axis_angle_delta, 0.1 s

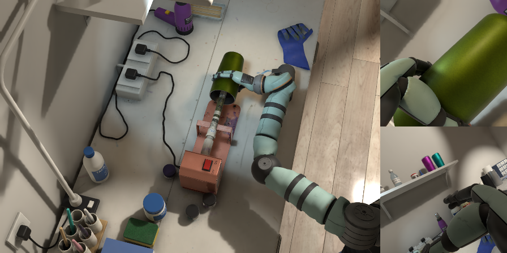R 496 -115 308, 33 94 -5, 91 -30 29, 81, tips 13 -10 103, 18 89 104, 3 89 105. L 797 262 80, 44 43 -79, -57 -55 -62, 81, tips 13 6 104, 18 -90 103, 3 -88 105. Camera -50 797 1566, 45 -20 -87, -50 -87 -5

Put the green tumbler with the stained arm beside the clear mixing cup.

right position: 0.0 -0.1 0.0; rotation: 0.85 -0.26 -0.46 0.1
left position: 0.1 -0.2 0.1; rotation: 0.70 0.05 -0.71 0.7; gripper: 6.8; thumb: -0.2 -3.8 -0.2; index: 0.0 3.3 0.3; middle: 0.0 2.3 0.0
